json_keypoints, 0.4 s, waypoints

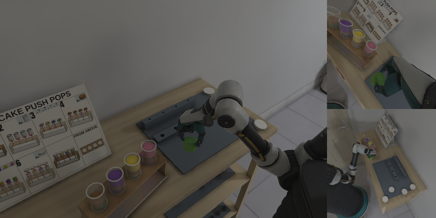R 430 -248 185, -4 10 -99, 91 -41 -7, 24, tips 15 19 124, 15 72 125, 7 45 64, -10 42 58, -22 41 52. Base. Camera 453 327 803, 9 -76 -65, -99 -12 1
{"arm": {"points": [434.7, -259.4, 304.6, 410.2, -238.5, 186.9, 450.6, -256.7, 183.7], "thumb": [15.1, 18.7, 124.4], "index": [15.2, 71.5, 125.3], "middle": [6.6, 44.7, 64.0], "ring": [-10.5, 41.6, 57.7], "little": [-21.6, 41.4, 52.2]}, "base": [0.0, 0.0, 0.000]}

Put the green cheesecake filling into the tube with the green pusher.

{"arm": {"points": [509.4, -193.8, 344.1, 488.6, -181.0, 225.7, 517.6, -183.9, 223.9], "thumb": [15.6, 25.9, 123.6], "index": [15.7, 64.1, 123.9], "middle": [6.6, 44.8, 64.0], "ring": [-10.7, 41.9, 57.5], "little": [-21.2, 41.4, 52.1]}, "base": [-0.2, -0.1, 0.001]}
